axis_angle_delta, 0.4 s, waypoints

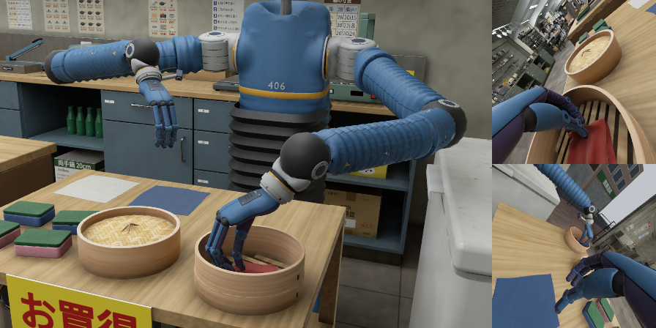R 639 -152 911, 6 6 -100, 71 70 9, 39, tips 15 14 144, 23 69 142, 6 68 142, -10 69 138. L 952 152 787, 4 -6 -100, -52 85 -8, 7, tips 15 -31 144, 23 -53 142, 6 -53 142, -10 -54 138. Camera 1719 409 1229, -91 -29 -30, -31 95 3

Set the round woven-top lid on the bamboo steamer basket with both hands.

right position: 0.0 0.0 0.0; rotation: -0.73 0.09 -0.68 0.1; thumb: 0.0 0.0 0.0; index: 0.0 0.0 0.0; middle: 0.0 0.0 0.0; ring: 0.0 0.1 0.0
left position: 0.3 -0.3 2.4; rotation: -0.84 -0.55 -0.01 4.2; gripper: 1.6; thumb: 0.0 0.6 0.0; index: 0.0 -0.5 0.0; middle: 0.0 -0.5 0.0; ring: 0.0 -0.5 0.0
